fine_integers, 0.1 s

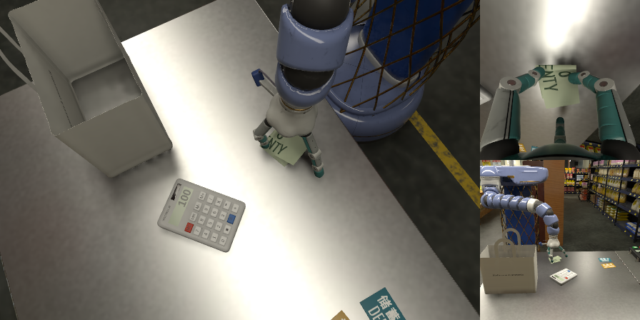R 684 360 16, 8 0 -100, -96 28 -7, 88, tips 0 -36 151, 19 13 146, -84 49 139. Camera 871 581 671, -13 -32 -94, -88 47 -4
68375,35967,1556,-18419,24657,-672,8831,0,-3632,15073,1925,1276,14573,-8387,4886,13891

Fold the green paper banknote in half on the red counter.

68368,35793,1854,-18483,24627,-672,9002,0,-3757,15038,2132,1272,14681,-8299,4838,13926
